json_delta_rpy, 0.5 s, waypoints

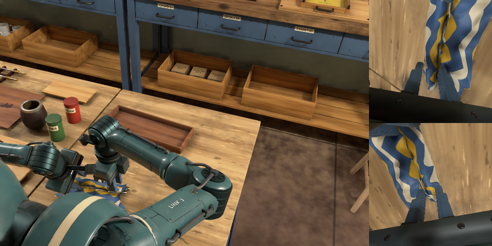R 438 -38 37, 9 0 -100, 100 1 9, 20. L 422 71 24, 50 1 -87, -87 -1 -50, 28. Base. Camera -148 -415 816, 74 23 -63, 33 -94 4

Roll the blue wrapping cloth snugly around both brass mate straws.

{"right": {"position": {"x": 1.7, "y": -1.9, "z": 2.4}, "rotation": {"roll": 0.1, "pitch": 2.2, "yaw": -0.3}, "grip": 0.26}, "left": {"position": {"x": -2.3, "y": -0.4, "z": 11.1}, "rotation": {"roll": -0.2, "pitch": 11.7, "yaw": 0.0}, "grip": 0.28}, "base": {"forward": 0.0, "left": 0.1, "turn_left": 0.0}}
